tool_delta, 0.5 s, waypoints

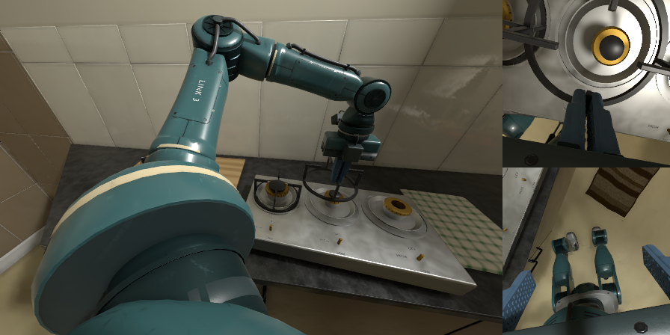R 377 14 4, 0 100 0, 50 0 -87, 110. L 231 278 358, 0 100 0, 98 0 -22, 4. Base. Head 60 34. Camera 493, 0 56 83, 100 0 0

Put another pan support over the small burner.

R500500500 L495526539500500502496
